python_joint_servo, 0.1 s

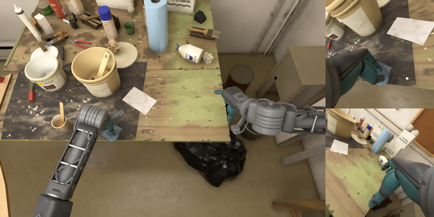R joints 83 39 -90 117 36 -71 75, 545 -44 938, 21 5 -98, 95 21 21, 72, tips 15 -13 123, 15 106 124, 6 43 74, -10 40 66. L joints 44 60 -46 93 56 -81 46, 551 402 822, -31 -12 -94, -88 -35 34, 5, tips 15 -32 124, 15 -61 126, 7 -44 74, -10 -40 66. Torso joints 359. Base. Camera 233 201 1587, 46 -3 -89, -13 -99 -4
right.servo_j([1.452, 0.681, -1.575, 2.051, 0.632, -1.238, 1.311])
right.gripper.move(0.072)
right.move_thumb(0.015, -0.013, 0.123)
right.move_index(0.015, 0.106, 0.124)
right.move_middle(0.006, 0.043, 0.074)
right.move_ring(-0.010, 0.040, 0.066)
left.servo_j([0.764, 1.045, -0.806, 1.616, 0.982, -1.405, 0.802])
left.gripper.move(0.005)
left.move_thumb(0.015, -0.032, 0.124)
left.move_index(0.015, -0.061, 0.126)
left.move_middle(0.007, -0.044, 0.074)
left.move_ring(-0.010, -0.040, 0.066)
torso.move(0.359)
base.move(0.000, 0.000, 0.000)

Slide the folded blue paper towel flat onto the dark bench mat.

right.move_ring(-0.010, 0.040, 0.065)
left.servo_j([0.779, 1.018, -0.811, 1.577, 0.973, -1.407, 0.786])
left.gripper.move(0.009)
left.move_index(0.014, -0.069, 0.126)
